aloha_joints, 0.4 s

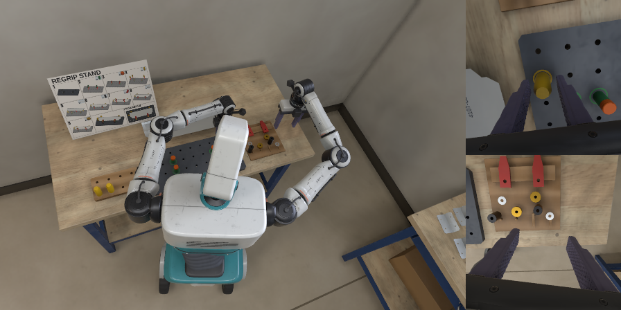R joints 99 50 -81 79 -87 107 -160, 519 -337 188, 0 0 -100, 18 -98 0, 77. L joints 90 -3 -94 58 92 -86 -8, 522 -48 39, 0 0 -100, -93 -36 0, 42. Torso joints 361. Base. Camera -293 88 1328, 48 -14 -87, -1 -99 15
[1.572, -0.057, -1.647, 1.007, 1.614, -1.506, -0.146, 0.33, 1.736, 0.866, -1.409, 1.380, -1.519, 1.874, -2.794, 0.60, 0.361, 0.000, 0.000, 0.000]

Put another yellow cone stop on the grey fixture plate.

[1.615, -0.051, -1.612, 1.014, 1.633, -1.556, -0.145, 0.33, 1.736, 0.866, -1.409, 1.380, -1.519, 1.874, -2.793, 0.60, 0.361, 0.000, 0.000, 0.000]
